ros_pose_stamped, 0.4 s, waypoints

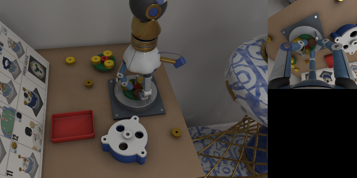R 461 -18 76, 0 0 -100, 78 62 0, 32, tips 0 -25 147, 21 12 146, -21 12 147. Base. Camera 568 404 565, -14 -64 -75, -99 16 5
pose: {position: {x: 0.4612, y: -0.0184, z: 0.0759}, orientation: {x: 0.435, y: 0.901, z: -0.001, w: 0.001}}
gripper: {position: 0.0325}
thumb: {thumb_x: 0.0000, thumb_y: -0.0245, thumb_z: 0.1467}
index: {index_x: 0.0208, index_y: 0.0123, index_z: 0.1464}
middle: {middle_x: -0.0208, middle_y: 0.0121, middle_z: 0.1467}
base: {forward: 0.0000, left: 0.0000, turn_left: 0.000}

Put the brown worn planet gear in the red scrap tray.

pose: {position: {x: 0.4598, y: -0.0186, z: 0.0560}, orientation: {x: 0.436, y: 0.900, z: -0.001, w: 0.001}}
gripper: {position: 0.0324}
thumb: {thumb_x: 0.0000, thumb_y: -0.0231, thumb_z: 0.1467}
index: {index_x: 0.0199, index_y: 0.0119, index_z: 0.1464}
middle: {middle_x: -0.0198, middle_y: 0.0115, middle_z: 0.1465}
base: {forward: 0.0001, left: -0.0001, turn_left: 0.000}
